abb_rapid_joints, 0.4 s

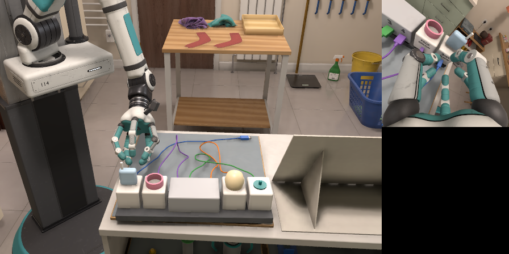R joints -22 36 126 76 -54 89, 590 6 961, 64 -59 -50, -76 -59 -27, 44, tips 0 -30 146, 29 -9 146, 17 24 146, -18 24 146, -29 -9 146. Torso joints 732. Base. Camera 1299 -414 1560, -64 56 -53, 67 75 0
MoveAbsJ [-22.4,36.3,126.3,75.8,-54.4,88.7], vmax, fine, tool0;
g_MoveTo 44.0;
Set_thumb [0.0,-30.0,146.3];
Set_index [28.7,-9.5,146.4];
Set_middle [17.4,23.9,146.4];
Set_ring [-18.0,24.4,146.4];
Set_little [-28.6,-9.1,146.4];
Set_torso [732.5];
Set_base [0.0,0.0,0.0];

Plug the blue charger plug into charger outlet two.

MoveAbsJ [-24.8,30.5,126.9,77.3,-47.1,79.3], vmax, fine, tool0;
g_MoveTo 45.4;
Set_thumb [0.0,-30.5,146.3];
Set_index [29.8,-9.5,146.4];
Set_middle [17.9,24.4,146.4];
Set_ring [-17.6,24.2,146.7];
Set_little [-29.4,-9.1,146.5];
Set_base [-0.1,0.0,0.0];
